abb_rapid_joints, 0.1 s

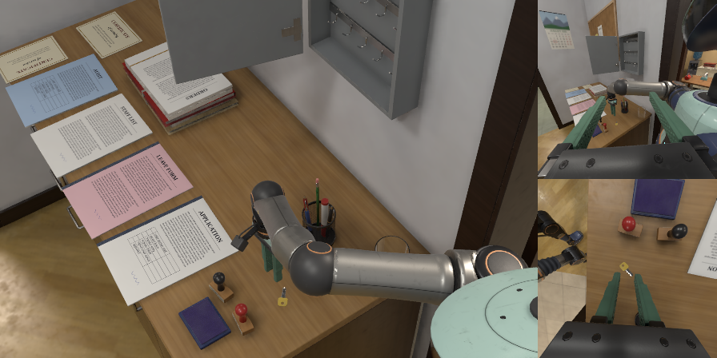R joints 101 -15 119 83 77 72 -111, 470 -372 914, -2 11 -99, 74 -67 -9, 25. L joints 56 28 14 133 -67 86 14, 269 111 1347, 12 -99 -7, -99 -13 5, 80. Torso joints 383. Camera 221 444 2206, 18 -63 -75, -97 -22 -6
T_ROB_R: MoveAbsJ [100.8,-14.6,119.1,83.0,77.2,71.9,-111.0], vmax, fine, tool0;
T_ROB_R: g_MoveTo 25.4;
T_ROB_L: MoveAbsJ [56.3,27.9,13.9,133.1,-66.6,85.8,14.4], vmax, fine, tool0;
T_ROB_L: g_MoveTo 80.0;
Set_torso [382.6];

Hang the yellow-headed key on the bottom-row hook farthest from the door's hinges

T_ROB_R: MoveAbsJ [100.3,-14.7,119.7,83.2,77.7,70.8,-115.0], vmax, fine, tool0;
T_ROB_R: g_MoveTo 27.0;
